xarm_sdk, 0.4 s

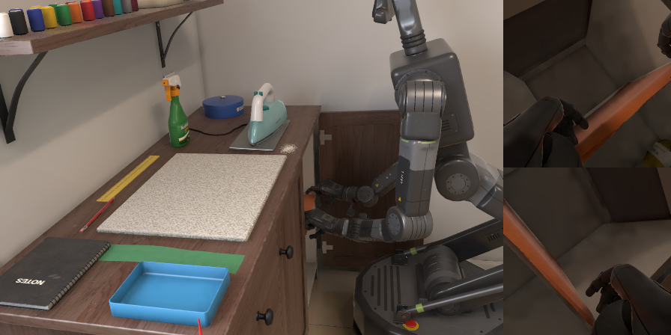R 433 -301 432, 70 -36 -61, 66 2 75, 39, tips 14 10 125, 15 84 126, 6 44 74, -10 40 66, -21 39 60. L 434 -62 430, 68 -28 -68, -63 26 -73, 38, tips 15 -11 125, 15 -83 125, 6 -44 74, -10 -40 66, -21 -39 60. Camera 195 1443 1301, 25 -89 -38, -97 -24 -7
right.set_servo_cartesian([433.4, -301.0, 431.5, 129.3, 14.5, 74.4])
right.set_gripper_position(345)
right.move_thumb(14.3, 9.6, 125.0)
right.move_index(15.3, 83.5, 125.5)
right.move_middle(6.1, 43.6, 74.1)
right.move_ring(-9.9, 40.3, 66.1)
right.move_little(-21.3, 39.0, 59.6)
left.set_servo_cartesian([433.6, -62.3, 430.4, -133.0, 0.1, -112.2])
left.set_gripper_position(334)
left.move_thumb(15.2, -10.5, 124.6)
left.move_index(15.3, -82.9, 125.5)
left.move_middle(6.1, -43.5, 74.2)
left.move_ring(-9.9, -40.0, 66.0)
left.move_little(-21.0, -39.0, 59.8)

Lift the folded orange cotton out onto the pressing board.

right.set_servo_cartesian([459.6, -301.6, 437.7, 129.4, 14.4, 74.4])
right.set_gripper_position(341)
right.move_index(15.3, 83.7, 125.5)
right.move_middle(6.9, 43.6, 74.2)
right.move_ring(-9.7, 40.4, 66.2)
right.move_little(-20.8, 39.5, 59.4)
left.set_servo_cartesian([463.0, -61.8, 431.3, -133.0, 0.0, -112.1])
left.set_gripper_position(330)
left.move_thumb(15.3, -10.7, 124.7)
left.move_index(15.3, -83.1, 125.5)
left.move_middle(6.6, -43.2, 74.9)
left.move_ring(-10.0, -39.9, 65.8)
left.move_little(-21.0, -39.0, 59.3)
